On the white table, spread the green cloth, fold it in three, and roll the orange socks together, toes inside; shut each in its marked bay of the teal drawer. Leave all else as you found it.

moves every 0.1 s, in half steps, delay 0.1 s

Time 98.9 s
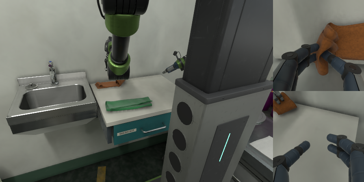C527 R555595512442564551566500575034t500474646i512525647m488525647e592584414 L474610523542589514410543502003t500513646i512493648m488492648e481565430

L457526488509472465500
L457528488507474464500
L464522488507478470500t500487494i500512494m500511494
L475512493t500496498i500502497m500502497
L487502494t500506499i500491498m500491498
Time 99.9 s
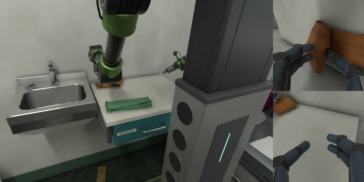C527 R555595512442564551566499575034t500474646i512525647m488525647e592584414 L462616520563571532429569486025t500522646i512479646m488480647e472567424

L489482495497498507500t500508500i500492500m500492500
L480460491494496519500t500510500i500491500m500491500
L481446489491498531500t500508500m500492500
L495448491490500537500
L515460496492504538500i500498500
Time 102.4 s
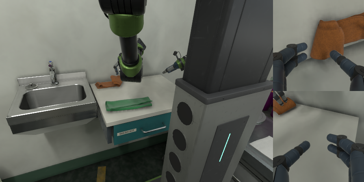C527 R555595512443564551566499575034t500474646i512525647m488525647e592584414 L478608523479597515402479497045t500531646i512470647m488470647e498566429

L492552508
L495552502499502506500
L496550498501502503500t500496500i500504500m500504500
L496534498500500509500t500495500i500505500m500505500
L496518498502498516500t500495500i500505500m500505500
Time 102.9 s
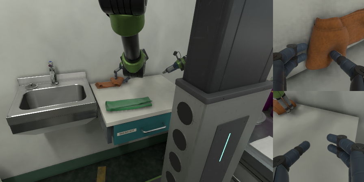C527 R555595512442564551566499575034t500474646i512525647m488525647e592584414 L476620526465593513406465499044t500531646i512470647m488470647e500562434

L496506498502498520500t500495500i500504500m500505500
L495506498501498522500t500495500i500504501m500505500
L493504497501496522500t500495500i500503501m500505500
L491504496501496522500t500494500i500503501m500505500
L491502496501496522500t500494500i500503501m500505500
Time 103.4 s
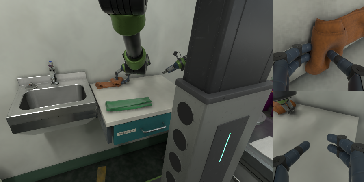C527 R555595512442564551566500575034t500474646i512525647m488525647e592584414 L475622526453587513412452498028t500525646i512481646m488478647e503559437

L493502497501498522500t500494500i500503501m500505500
L493504497501498522500t500494500i500503501m500505500
L491502496501498522500t500493500i500504501m500505500
L491502496504502521500t500493500i500503501m500506500
L492498494504504515500t500493499i500504501m500506500
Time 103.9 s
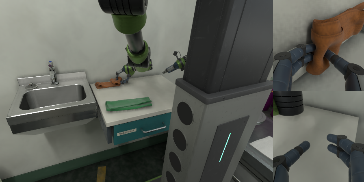C527 R555595512442564551566500575034t500474646i512525647m488525647e592584414 L473622526439578513421439495016t500518646i512487646m488484647e506552444

L490490493501500498500t500492499i500505500m500506500
L484480491498496480500t500492499i500506500m500506500
L482472492498496464500t500497499i500507499m500507499
L482470492499498458500i500508499m500508499
L482468492500500454500i500509498m500508498
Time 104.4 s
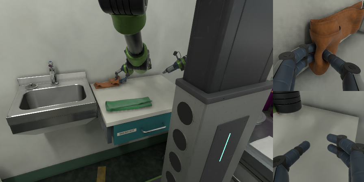C527 R555595512442564551566500575034t500474646i512525647m488525647e592584414 L471620526442580512419442495007t500513647i512490648m488489648e503557439

L484466493500502454500i500509499m500508499
L484468493501504452500m500508498
L484470493499504452500t500492497i500506497m500505498
L482472492499502452500t500486495i500510495m500509496
L477474492499502452500t500481493i500513493m500512494
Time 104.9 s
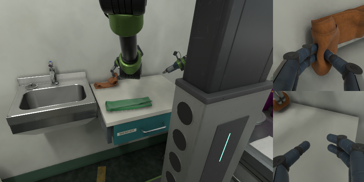C527 R555595512442564551566500575034t500474646i512525647m488525647e592584414 L468614525473595513404473496006t500516647i512494649m488493648e495564432

L474476491503498453500t500482492i500514493m500513493
L469478486503494453500
L462480481505492454500i500515493
L457484479507490455500t500484493m500514494
L453490477507488455500
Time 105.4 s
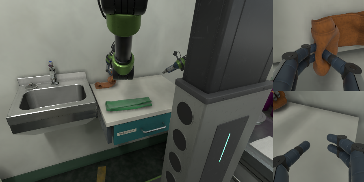C527 R555595512442564551566500575034t500474646i512525647m488525647e592584414 L463609523507599514401508494004t500513646i512493649m488492648e486565430

L451494477507486455500
L450498476507486455500
L448504475507488455500
L444516473509488454500
L439528471513488455500
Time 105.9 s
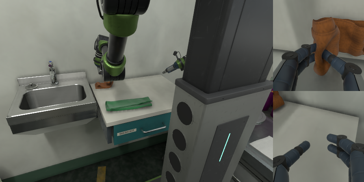C527 R555595512442564551566500575034t500474646i512525647m488525647e592584414 L454608518538590521410541486004t500513646i512493649m488492648e475565427

L436538467513488455500
L439540469514488458500i500515493
L455526478510492472500t500490496i500508495m500508495
L475512487506496485500t500501498i500496497m500497497
L490500493t500508500i500488498m500489498
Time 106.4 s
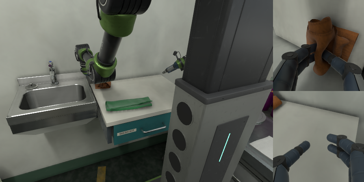C527 R555595512442564551566499575034t500474646i512525647m488525647e592584414 L442615513561572533428568484004t500513646i512492649m488491648e464565422

L495496496t500510500i500488498m500488499
L495494496t500509501i500489499m500489500
L495494496t500504500i500495500m500495500
L495494496t500501500i500499500m500499500
L492490494499500502500t500506500i500496500m500496500
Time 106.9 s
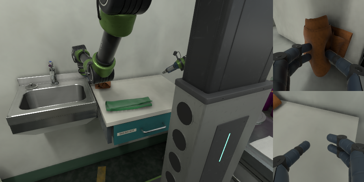C527 R555595512442564551566499575034t500474646i512525647m488525647e592584414 L440615512563570534430570485026t500522645i512479646m488478646e463565422

L482470492494498513500t500516500i500488500m500488500
L475450487490496528500t500528499i500479500m500480500
L480444485488492538500t500539497i500474500m500474500
L497452486487492540500t500538496i500472500m500472500
L521466492489492541500t500523500i500474500m500473500
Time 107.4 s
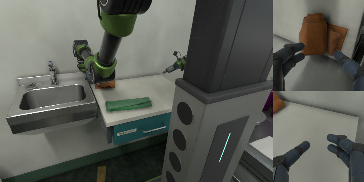C527 R555595512442564551566500575034t500474646i512525647m488525647e592584414 L437608511552579531422559480069t500546645i512460647m488461647e464566422

L537476496488492543500t500509502
L545484498488492543500t500503502
L548486499490494544500t500499501
L549486498490494542500
L550488496490494542500
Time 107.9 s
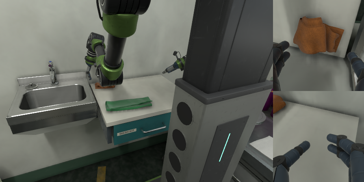C527 R555595512442564551566499575034t500474646i512525647m488525647e592584414 L443604510523594526409530471117t500568645i512435647m488434647e474569422

L549488498490492542500t500499500
L546490499491492540500
L534492497492494527500
hold
hold
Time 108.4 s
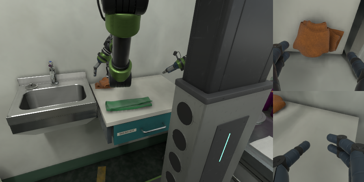C527 R555595512442564551566499575034t500474646i512525647m488525647e592584414 L452602509494598520406501465116t500567645i512435647m488434647e485570422

hold
hold
L509526519492512499500t500502500i500497500m500498500
L516550538486520498500
L516568538487520499500i500498500
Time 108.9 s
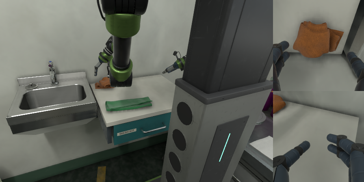C527 R555595512442564551566499575034t500474646i512525647m488525647e592584414 L453602510492598518406499466117t500567645i512434647m488434647e485570423

L510570522
L504572506498504499500
L501568498t500496500i500504500m500504500
L500548496t500495500i500505500
L499526497t500495500m500504500
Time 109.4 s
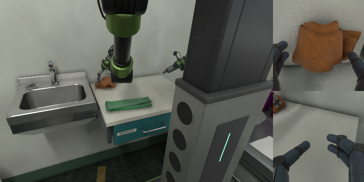C527 R555595512442564551566499575034t500474646i512525647m488525647e592584414 L455618515494599512403498475118t500568645i512433647m488433647e485567427

Lt500495500i500504500m500504500
Lt500495500i500504500m500504500
L501500498t500495500i500504500m500504500
Lt500495500i500504500m500504500
L499500497t500495500i500504500m500504500
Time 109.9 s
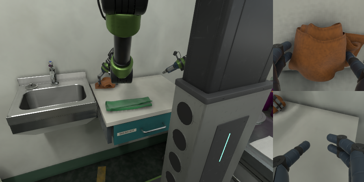C527 R555595512442564551566500575034t500474646i512525647m488525647e592584414 L455621515494599512403498475103t500560646i512440647m488440647e485568427

Lt500495500i500504500m500504500
Lt500495500i500504500m500504500
L501498498t500495500i500505500m500504500
Lt500495500m500504500
L501496498t500495500i500505500m500504500
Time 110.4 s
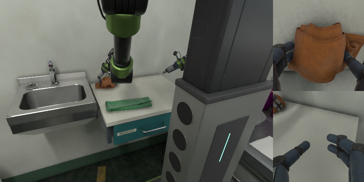C527 R555595512442564551566499575034t500474646i512525647m488525647e592584414 L455621515494599512403498475091t500553645i512445647m488445647e485568427

Lt500495500i500505500m500504500
Lt500495500i500505500m500505500
Lt500495500i500505500m500505500
L499496497t500495500i500505500m500505500
Lt500495500i500505500m500505500
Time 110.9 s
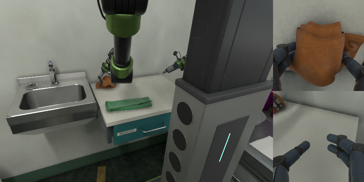C527 R555595512442564551566499575034t500474646i512525647m488525647e592584414 L455621515494599512403498475078t500546645i512452647m488451647e485568427

Lt500495500i500505500m500505500
Lt500495500i500505500m500505500
L501498498t500495500i500505500m500505500
Lt500495500i500505500m500505500
L501496498t500495500i500505500m500505500
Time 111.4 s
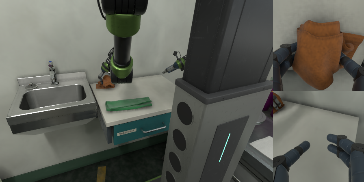C527 R555595512442564551566499575034t500474646i512525647m488525647e592584414 L455621515494599512403498475064t500540645i512459647m488458647e485568426

Lt500495500i500505500m500505500
Lt500495500i500505500m500505500
Lt500495500i500505500m500505500
L499498497t500495500i500505500m500505500
L499496497t500495500i500505500m500505500
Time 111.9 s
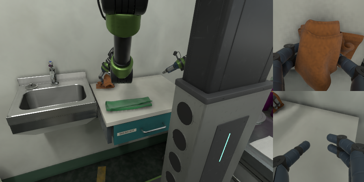C527 R555595512442564551566499575034t500474646i512525647m488525647e592584414 L455620515494599512403498475052t500533646i512465647m488464647e485568427

Lt500495500i500505500m500505500
Lt500495500i500505500m500505500
Lt500495500i500505500m500505500
L501498498t500495500i500505500m500505500
L501496498t500495500i500505500m500506500
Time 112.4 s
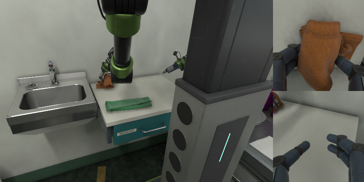C527 R555595512442564551566499575034t500474646i512525647m488525647e592584414 L455620515495599512403498475038t500526646i512472647m488471647e485568426

Lt500495500i500505500m500506500
Lt500494500i500506500m500506500
Lt500494500i500506500m500506500
Lt500494500i500506500m500506500
L499496497t500494499i500506499m500506499
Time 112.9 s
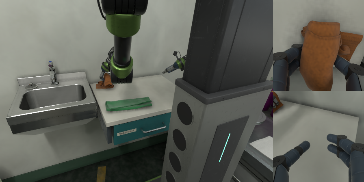C527 R555595512442564551566499575034t500474646i512525647m488525647e592584414 L455620515494599512403498475024t500520646i512479647m488478647e485568427

Lt500493499i500507499m500507499
Lt500493499i500507499m500507499
Lt500498499
Li500506499m500506499
Li500507499m500507499
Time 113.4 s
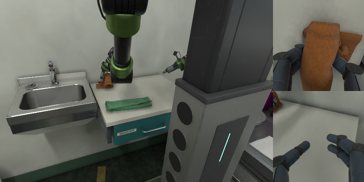C527 R555595512442564551566499575034t500474646i512525647m488525647e592584414 L455620515494599512403498475016t500516647i512483647m488482647e485568426

hold
Lt500497499i500507499m500507499
Lt500497499i500507499m500507499
Lt500497499i500507499m500507499
Lt500497499i500508499m500508499
Li500508499m500508499
Lt500497499i500506499m500504499
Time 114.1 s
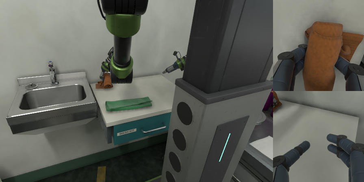C527 R555595512442564551566499575034t500474646i512525647m488525647e592584414 L455619515495599512403498475015t500521647i512489648m488488648e485568426

R495498491504498495500 L502478496t500492497i500507497m500506497
R487500479511492485500 L504436495t500487496i500509496m500509496
R479500469518488475500 L507398490t500484494i500512494m500512495
R474502460520484469500 L510380482i500511495
R472500459521482468500 L514390473503496499500
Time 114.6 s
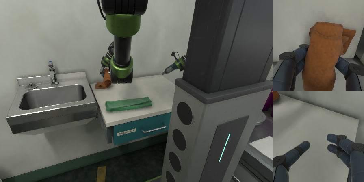C527 R553595510445566552563491577034t500474646i512525647m488525647e593583412 L455611514494599513403498475013t500520646i512491648m488489648e486568427

R472502459522482466500 L515418465509488500500
R474502460522480466500 L515448461518482499500
R474502460522480466500 L515472456527480499500
R474502460519480467500 L516484453534478497500
R472500459519480467500 L518492449537478496500
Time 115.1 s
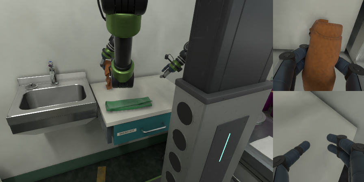C527 R547596501456570557544462581034t500474646i512525647m488525647e595583405 L459594507493597524406502465012t500519646i512491647m488489648e487571422

R472502459519480467500 L517496446537476495500
R474502460519478467500 L518498444536474492500
R475502463518480469500 L516498448534474491500
R481502470516484474500 L515498456528476491500
R483500475513488480500 L511498465522480490500
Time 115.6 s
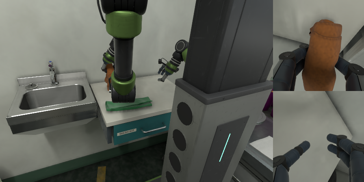C527 R541597493464571561520442579034t500474646i512525647m488525647e600582403 L462593497491587548415518451012t500519646i512491648m488489648e489579403

R485500478512490483500 L509498469520484489500
R487500479509490484500 L510500472517484490500
R487502479509490484500 L510500472517484490500
R487502479511490485500 L510500472516482488500
R487502479511490485500 L508498471516482488500
